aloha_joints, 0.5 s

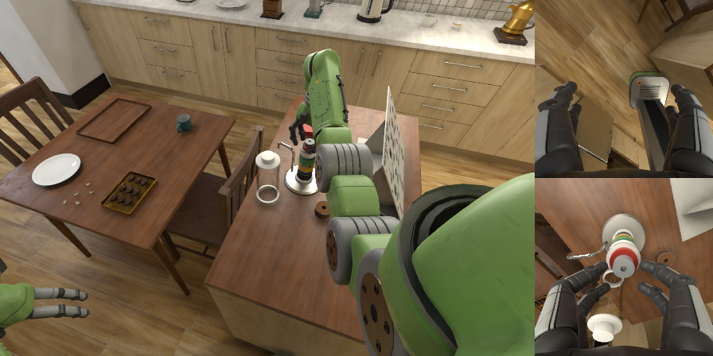R joints 27 43 33 29 130 139 -97, 605 -450 204, -2 6 -100, -95 -30 0, 43, tips 18 -29 147, 18 30 146, -18 29 146, -18 -30 147. L joints 18 -37 96 58 70 -160 142, 416 307 201, 0 0 -100, 0 -100 0, 126, tips 18 74 147, 18 -74 147, -18 -74 147, -18 74 147. Torso joints 830. Base. Head -28 50. Camera 102 -37 792, 57 -30 -77, -47 -88 0
[0.318, -0.641, 1.679, 1.005, 1.230, -2.791, 2.482, 1.00, 0.018, 0.074, 0.147, 0.018, -0.074, 0.147, -0.018, -0.074, 0.147, -0.018, 0.074, 0.147, 0.471, 0.759, 0.578, 0.505, 2.269, 2.417, -1.685, 0.34, 0.018, -0.029, 0.147, 0.018, 0.030, 0.146, -0.018, 0.029, 0.146, -0.018, -0.030, 0.147, 0.830, 0.000, 0.000, 0.000, -0.489, 0.871]

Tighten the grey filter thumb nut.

[0.318, -0.640, 1.679, 1.005, 1.230, -2.791, 2.483, 1.00, 0.018, 0.074, 0.147, 0.018, -0.074, 0.147, -0.018, -0.074, 0.147, -0.018, 0.074, 0.147, 0.470, 0.741, 0.736, 0.297, 2.273, 2.330, -2.544, 0.35, 0.018, -0.030, 0.147, 0.018, 0.031, 0.146, -0.018, 0.028, 0.146, -0.018, -0.030, 0.147, 0.830, 0.000, 0.000, 0.000, -0.487, 0.871]
